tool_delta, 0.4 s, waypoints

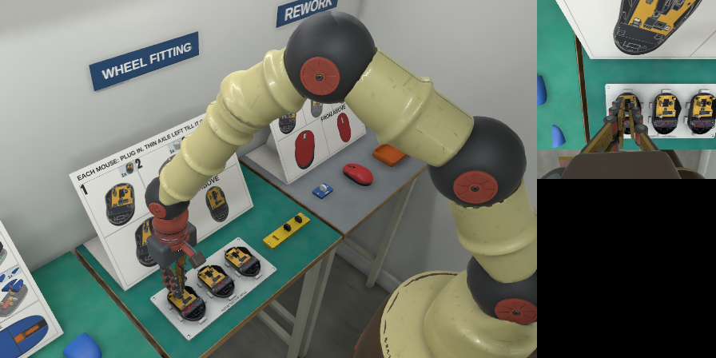R -138 854 588, 0 100 0, 66 0 75, 6. Base. Camera 910, 5 66 75, 100 -8 0

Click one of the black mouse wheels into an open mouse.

R500502501500500500494 B500500500
